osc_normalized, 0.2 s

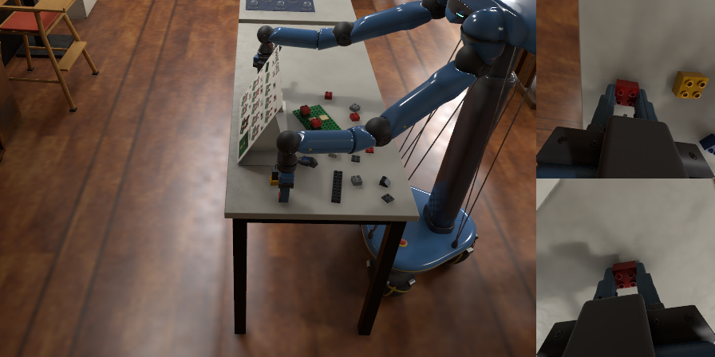R 719 -308 19, -1 0 -100, 88 -47 -1, 30. L 661 408 22, 0 0 -100, -2 -100 0, 30. Base. Camera 777 1619 1203, -4 -74 -67, -100 2 4

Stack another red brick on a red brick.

[-0.004, 0.000, 0.012, 0.000, 0.000, 0.000, 1.00, 0.002, 0.000, 0.016, 0.000, 0.000, 0.000, 0.57, 0.000, 0.000, 0.000]
